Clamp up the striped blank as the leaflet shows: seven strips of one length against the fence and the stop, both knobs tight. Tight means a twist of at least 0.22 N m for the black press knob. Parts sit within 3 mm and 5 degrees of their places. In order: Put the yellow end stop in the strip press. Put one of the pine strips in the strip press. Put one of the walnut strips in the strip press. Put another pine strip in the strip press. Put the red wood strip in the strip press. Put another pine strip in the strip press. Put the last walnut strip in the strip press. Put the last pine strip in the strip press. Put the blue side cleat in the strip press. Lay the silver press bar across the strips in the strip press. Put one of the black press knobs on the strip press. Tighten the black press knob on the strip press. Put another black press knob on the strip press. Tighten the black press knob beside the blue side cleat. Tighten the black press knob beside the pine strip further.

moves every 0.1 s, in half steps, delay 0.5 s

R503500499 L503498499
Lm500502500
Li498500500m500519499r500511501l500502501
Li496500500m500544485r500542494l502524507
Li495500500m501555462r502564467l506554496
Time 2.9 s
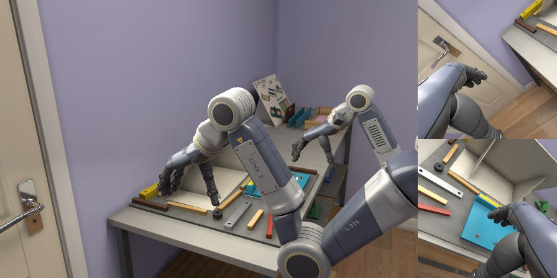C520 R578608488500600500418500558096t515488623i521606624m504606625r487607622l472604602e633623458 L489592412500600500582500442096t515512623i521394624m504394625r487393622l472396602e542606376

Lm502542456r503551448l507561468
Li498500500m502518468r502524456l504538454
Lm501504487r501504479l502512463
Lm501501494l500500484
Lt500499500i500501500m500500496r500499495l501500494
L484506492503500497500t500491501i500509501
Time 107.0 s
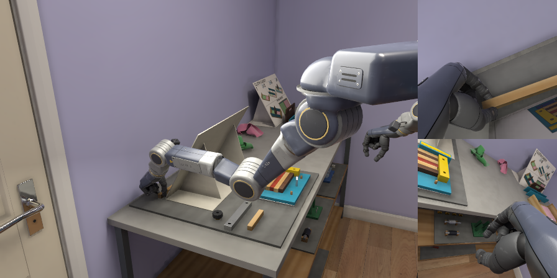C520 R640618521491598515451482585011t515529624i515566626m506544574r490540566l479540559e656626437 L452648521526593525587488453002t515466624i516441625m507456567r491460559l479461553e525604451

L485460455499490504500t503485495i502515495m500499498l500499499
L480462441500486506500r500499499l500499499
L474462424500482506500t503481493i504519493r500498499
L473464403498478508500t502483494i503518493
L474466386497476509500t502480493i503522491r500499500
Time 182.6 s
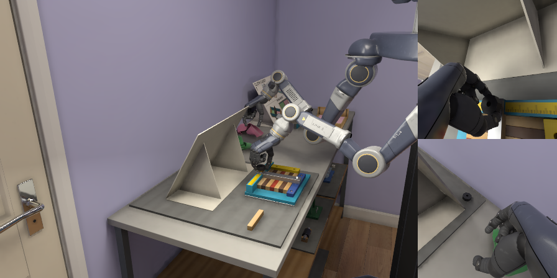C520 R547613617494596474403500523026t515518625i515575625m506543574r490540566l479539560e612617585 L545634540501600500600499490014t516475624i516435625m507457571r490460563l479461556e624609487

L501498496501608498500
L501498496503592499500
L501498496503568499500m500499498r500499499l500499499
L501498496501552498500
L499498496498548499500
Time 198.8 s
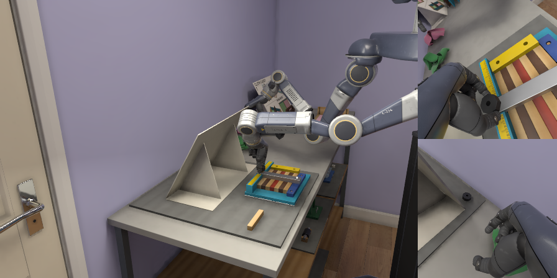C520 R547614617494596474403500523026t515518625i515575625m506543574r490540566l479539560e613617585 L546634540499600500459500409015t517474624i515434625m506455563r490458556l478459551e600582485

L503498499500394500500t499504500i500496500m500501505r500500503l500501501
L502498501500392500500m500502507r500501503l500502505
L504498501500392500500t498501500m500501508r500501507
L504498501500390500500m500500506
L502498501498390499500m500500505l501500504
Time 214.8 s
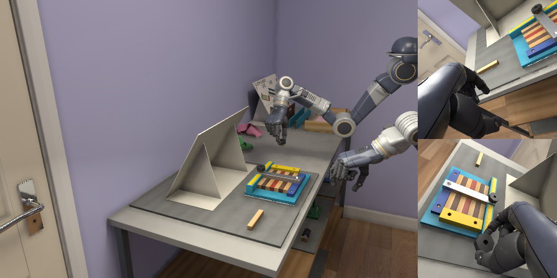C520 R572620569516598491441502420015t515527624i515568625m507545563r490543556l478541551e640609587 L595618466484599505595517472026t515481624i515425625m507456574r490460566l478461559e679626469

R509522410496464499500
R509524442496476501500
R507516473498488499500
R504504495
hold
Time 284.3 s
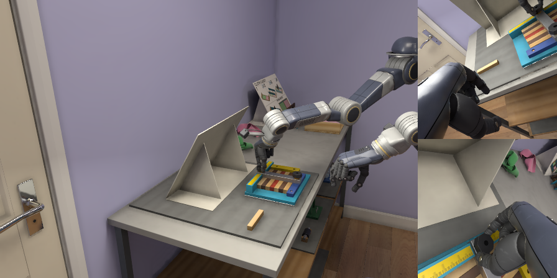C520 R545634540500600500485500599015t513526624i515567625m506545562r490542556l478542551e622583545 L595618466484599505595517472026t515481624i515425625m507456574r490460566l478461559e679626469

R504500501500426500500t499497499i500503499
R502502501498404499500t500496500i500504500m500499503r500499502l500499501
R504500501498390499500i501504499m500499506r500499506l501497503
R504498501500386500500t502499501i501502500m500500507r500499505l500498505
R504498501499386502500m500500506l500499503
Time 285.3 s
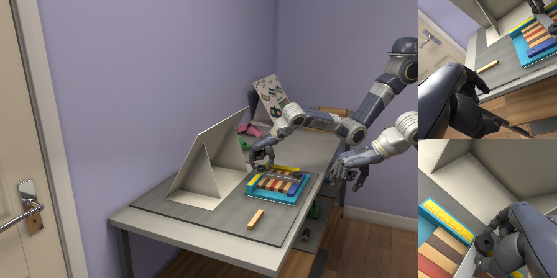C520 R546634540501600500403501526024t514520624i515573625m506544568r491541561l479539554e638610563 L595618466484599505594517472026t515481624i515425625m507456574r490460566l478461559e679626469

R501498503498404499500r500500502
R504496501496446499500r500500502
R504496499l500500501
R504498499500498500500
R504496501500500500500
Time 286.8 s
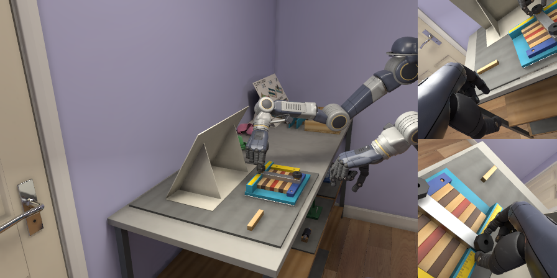C520 R546634540500600500464500407016t515525625i515569626m506544574r490541566l479539559e626598576 L595618466484599505595517472026t515481624i515425625m507456574r490460566l478461559e679626469

R502496501502606501500m500500497l500500498
R502498501502608501500m500500497r500500497l500500498
R502498501500612500500
R502498501500616500500t506525492m500500497r500501497l500501498
R502498501503616499500
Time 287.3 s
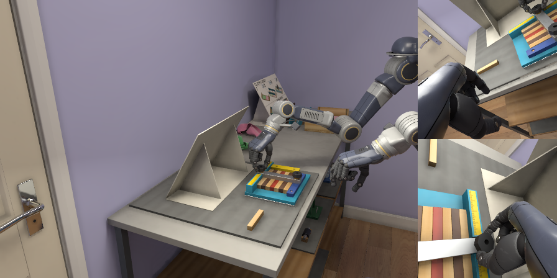C520 R546634540501600500408500461014t513527624i515568625m506544571r490541563l479539556e638610572 L595618466484599505595517472026t515481624i515425625m507456574r490460566l478461559e679626469

R502496501503598499500
R504496501502572501500m500501497r500501498l500501499
R504496501500558500500
R501498503500554500500
R504498501500544500500
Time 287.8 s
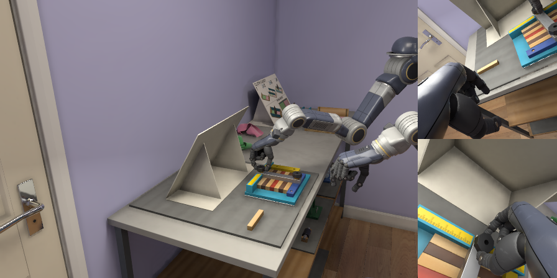C520 R546634540500600499420500560014t513527624i515567625m507544567r490541559l479540553e635606558 L595618466484599505594517472026t515481624i515425625m507456574r490460566l478461559e679626469

R504496501500524500500t509525492i503476492r499501499l500501499
hold
hold
hold
hold
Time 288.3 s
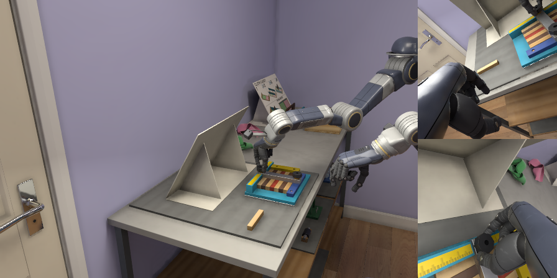C520 R545634540500600500479500598014t511527624i515567625m507545563r490542556l478541552e623586545 L595618466484599505595517472026t515481624i515425625m507456574r490460566l478461559e679626469

hold
R506496502
Rt509525492
hold
hold
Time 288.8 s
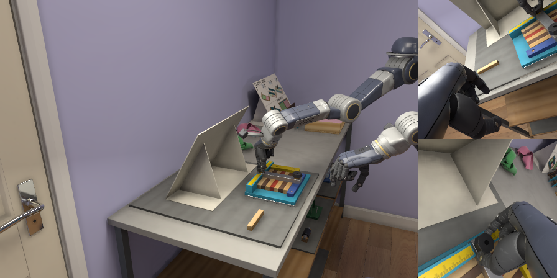C520 R545634540500600500489500599014t512527624i515567625m507545563r490543556l478542551e621580543 L595618466484599505595517472026t515481624i515425625m507456574r490460566l478461559e679626469

R503496503500478500500t505516496i502485496
R503496503498456499500t500503500i500497500
R503496503499448502500t499499500i500501500
R501496503499442502500t497497500i500502500
R504500501500424500500t497497499i500503499e537566554
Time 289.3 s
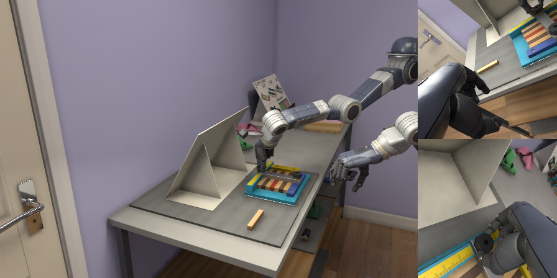C520 R546634540500600500488500599014t513527624i515567625m507545563r490543556l478542551e621581544 L595618466484599505595517472026t515481624i515425625m507456574r490460566l478461559e679626469

R504500501500406500500t499495500i500504500m500499502r500499501l500499501
R504500501500398500500t500496500i500504500m500499506r500499502l501497503
R503498503500396500500t501498500m500498507r500498506l501497506
R501498503500396500500i501500500m500499507r500499504l501499504
R502500501498396499500t501500500m500500506l500500502
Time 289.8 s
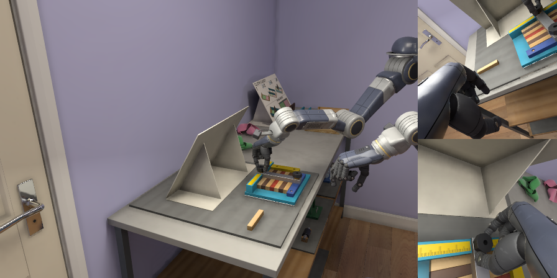C520 R546634540500600500445500584019t514524624i514570625m507545563r490543556l478542551e629597550 L595618466484599505595517472026t515481624i515425625m507456574r490460566l478461559e679626469

R502500501498396499500r500500502l500500502
R501498503497396501500
R499498502497396501500r500500502
R499498502498396499500r500500502l501500502
R502498501498398499500r500500502
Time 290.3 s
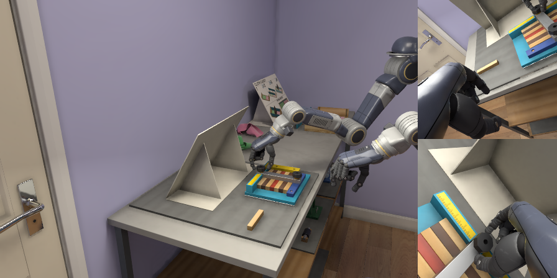C520 R546634540501600501400501501023t514520624i515574625m507543571r490541561l479539556e639611566 L595618466484599505594517472026t515481624i515425625m507456574r490460566l478461559e679626469

R504498501498408499500r500500502
R504496501498444499500r500500502l500500501
R503496499498480499500
hold
R504498501
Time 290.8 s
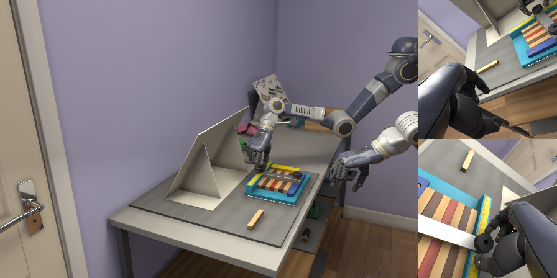C520 R546634540500600501445500417024t514520624i515573625m507543574r490541564l479539558e632604576 L595618466484599505594517472026t515481624i515425625m507456574r490460566l478461559e679626469

Rt501504500i500496500
R502500501500502500500t501505500
R502500501500504500500i500495500
R502498501502506501500t500504500i500495500
R502498501502508501500t500504500i499500500
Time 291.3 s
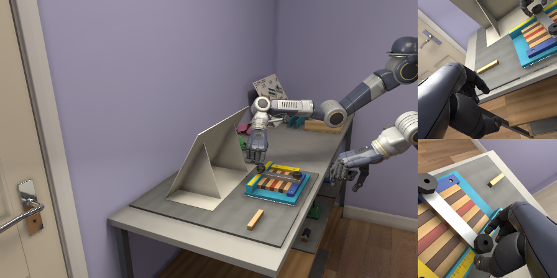C520 R546634540500600500477500403024t514520624i515573625m507543574r490541566l479539560e623594576 L595618466484599505594517472026t515481624i515425625m507456574r490460566l478461559e679626469

R502498501500526500500t500499500i500499500
R504500501500544500500t501511497i502487497m500500499r500500499l500500499
R504500501500552500500t502524492i504475491m500500497r500500497l500500497
R502498501500552500500t503532487i505467486l501500497
R502498501500552500500t505531488m500500497r500500497
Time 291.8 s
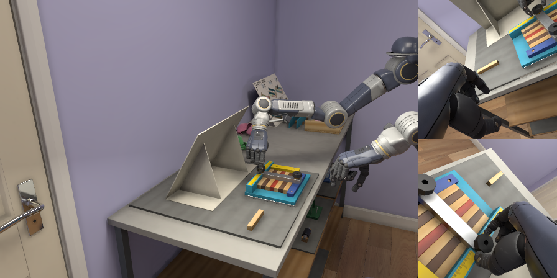C520 R546634540500600500474500404017t515525624i515569626m507543574r490541566l479539560e624595576 L595618466484599505595517472026t515481624i515425625m507456574r490460566l478461559e679626469

R502498501499554502500t508531488m500500497r500500497l501501498
R501498503499554502500t510531488m500500497l500500498
R501498503500554500500t511531488m500500497r500500497l500500498
R501498503500554500500t512531488m500500497r500501497l500500498
R501498503500554500500
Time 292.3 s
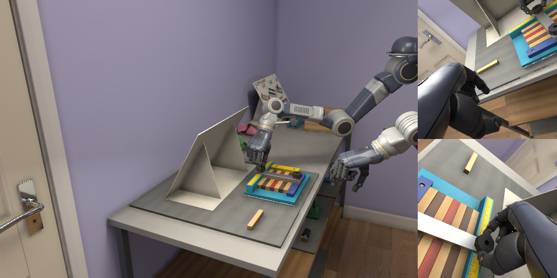C520 R546634539501600500436500423013t511528623i517567625m507543571r490541563l479539557e632604576 L595618466484599505595517472026t515481624i515425625m507456574r490460566l478461559e679626469

R501498503500554500500t513531488i503469487m500500497r500501497l500501498
R501498503502554501500
R501498504503554499500
R501498504500552500500m500501498r500501499l500501499
R503498503500540500500
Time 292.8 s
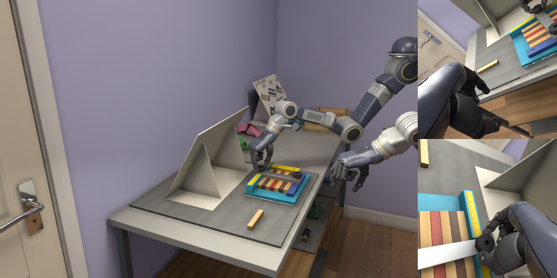C520 R546634539500600499407500464012t510528623i518567625m507544566r490541559l479540554e639610573 L595618466484599505595517472026t515481624i515425625m507456574r490460566l478461559e679626469

R503498503500526500500t512532487m500501499r500501499l500501499
R503498503500520500500
R503498503500518500500
R503498503500518500500
R503498503502520501500
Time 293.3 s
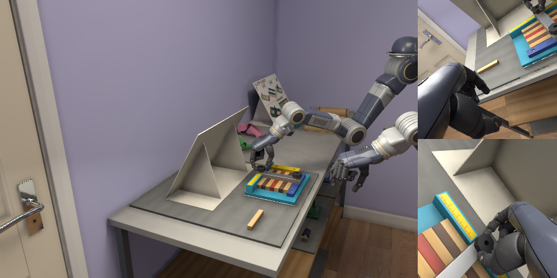C520 R546634539500600500401500512013t512527624i517567625m507544563r490542557l478541552e639611567 L595618466484599505595517472026t515481624i515425625m507456574r490460566l478461559e679626469

R503498503502520501500t513532487
R503498503500518500500
R503498503500518500500
R503498503500520500500
R503498503500520500500
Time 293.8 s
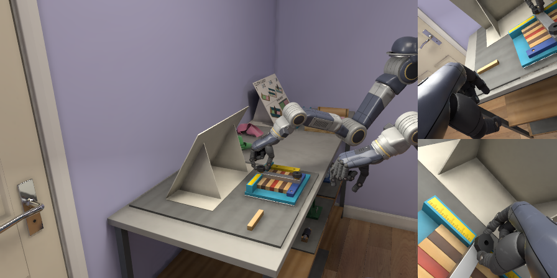C520 R546634539500600500404500529014t512527624i517567625m507545563r490543556l478542551e638610564 L595618466484599505595517472026t515481624i515425625m507456574r490460566l478461559e679626469

R503498503500518500500
R503498503500518500500t514533487i504470488
R505498504500520500500
R503498503500500500500
hold
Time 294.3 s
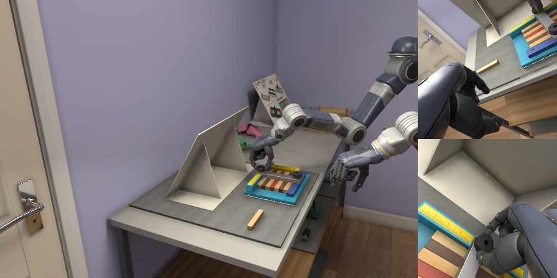C520 R546634540500600500411500545014t513527624i517567625m507545563r490543556l478542551e637608562 L595618466484599505595517472026t515481624i515425625m507456574r490460566l478461559e679626469

Rt516533486i505471489
hold
Ri504470488
Ri498468485
R498500493500512500500
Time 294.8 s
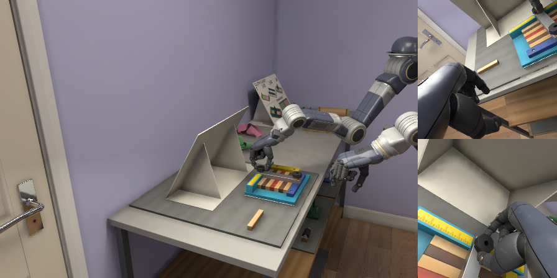C520 R545634540499600500414500551014t512527624i515567625m507545563r490543556l478542551e636607560 L595618466484599505595517472026t515481624i515425625m507456574r490460566l478461559e679626469

R503500499500532500500t515533486i505471488
R504498501500500500500
Rt520535486i505472489
hold
hold
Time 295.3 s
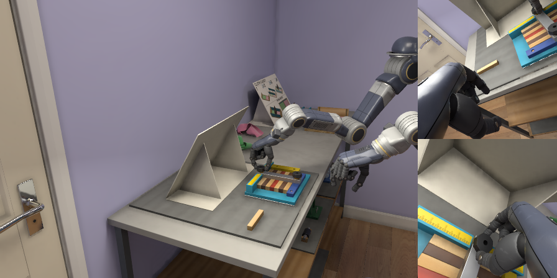C520 R545634540499600500415499552015t513526624i515566625m507545563r490543556l478542551e636607560 L595618466484599505595517472026t515481624i515425625m507456574r490460566l478461559e679626469

Rt516534486i503470488
Rt513532487i502470487
Rt508516496i501485496
R502498501t501500500i502500500
Rt502499500i502502500
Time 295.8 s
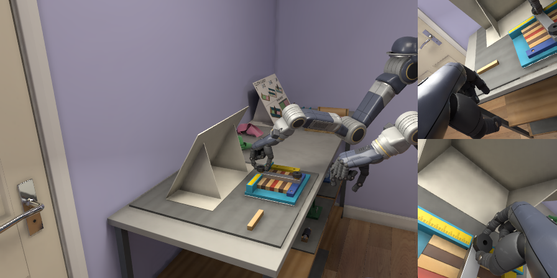C520 R546634540500600500415500553014t515526624i518567625m507545563r490543556l478542551e636607560 L595618466484599505594517472026t515481624i515425625m507456574r490460566l478461559e679626469

Rt502498500i501503500
Rt502497500i501503500
Rt502490500i500509500m500499503r500499502l500499502
Rt501482499i498515500m500499506r500499504l500499503
Rt501487500i498512500r500497505l501497504
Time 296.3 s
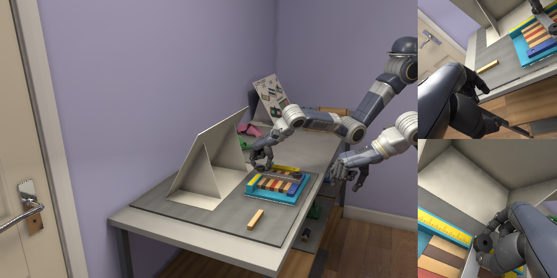C520 R546634540500600500415500553016t513525624i518568626m507545563r490543556l478542551e636607560 L595618466484599505594517472026t515481624i515425625m507456574r490460566l478461559e679626469

Rt500494500i498506500m500500506r500499506l501499505
Ri498501500m500500506
Rr500501503l500500503
R502498501r500500502
R502484501r500500502l500500502
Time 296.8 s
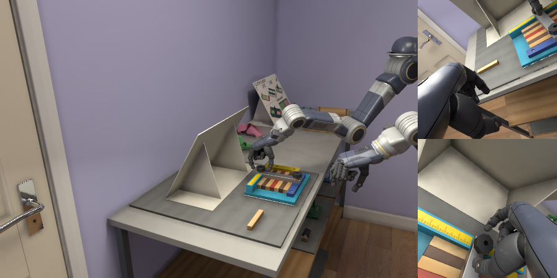C520 R545634540500600500416500554036t515511624i517581626m507544567r490541559l478541553e635607560 L595618466484599505595517472026t515481624i515425625m507456574r490460566l478461559e679626469

R502460501
R515450501497498501500m499500501r500500501l500500501
R537456502493494502500
R570472506489488503500
R602490510483482507500
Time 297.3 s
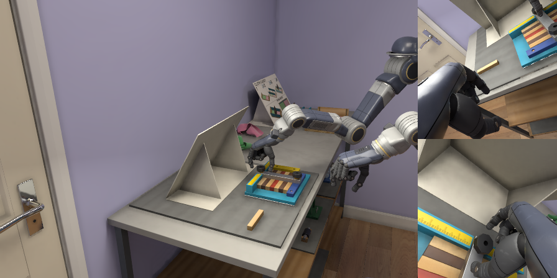C520 R545633540500600500416500554040t515509624i515584626m507544573r490540565l479539558e635607560 L595618466484599505595517472026t515481624i515425625m507456574r490460566l478461559e679626469

R624496513485480514500
R633490518494482519500
R633478518503482518500
R628464515511480512500
R623456511515478505500
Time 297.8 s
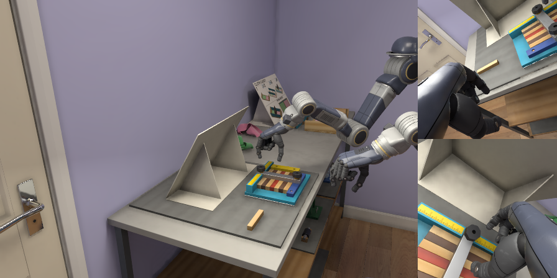C520 R556623540497600493412501548040t515509624i515584626m506544574r490540566l479539559e639610561 L595618466484599505595517472026t515481624i515425625m507456574r490460566l478461559e679626469

R619454510519478500500
R590466507515484499500
R543486504507492498500
R510498501
hold
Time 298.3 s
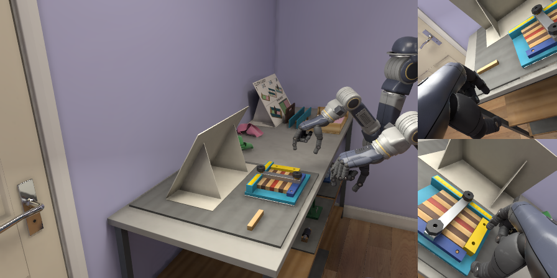C520 R591617544484598492406487531040t515509624i515584626m506544574r490540566l479539559e670625569 L595618466484599505595517472026t515481624i515425625m507456574r490460566l478461559e679626469

hold
hold
hold
R503500499
hold
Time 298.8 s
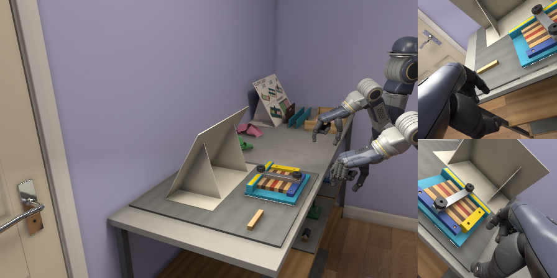C520 R606611545485599498403486520040t515509624i515584626m506544574r490540566l479539559e677626571 L595618466484599505594517472026t515481624i515425625m507456574r490460566l478461559e679626469

R501500498
hold
hold
hold
hold
hold
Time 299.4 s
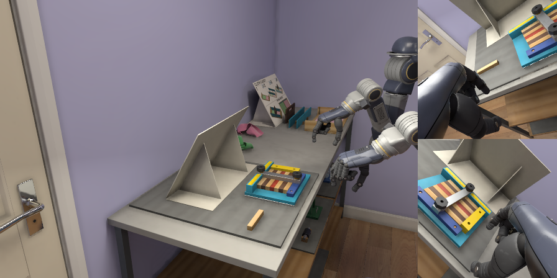C520 R606612545485599498403486520040t515509624i515584626m506544574r490540566l479539559e677626570 L595618466484599505594517472026t515481624i515425625m507456574r490460566l478461559e679626469

hold
hold
hold
hold
hold
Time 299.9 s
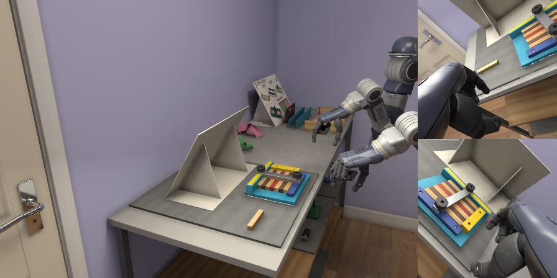C520 R606612545485599498403486520040t515509624i515584626m506544574r490540566l479539559e677626570 L595618466484599505595517472026t515481624i515425625m507456574r490460566l478461559e679626469

hold
hold
hold
hold
hold
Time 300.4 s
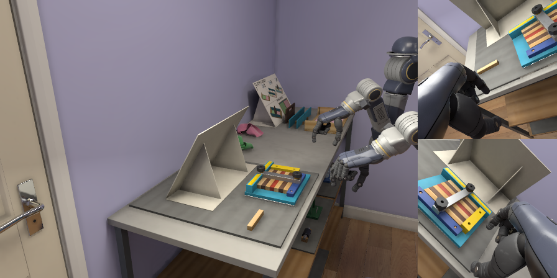C520 R606612545485599498403486520040t515509624i515584626m506544574r490540566l479539559e677626570 L595618466484599505595517472026t515481624i515425625m507456574r490460566l478461559e679626469

done
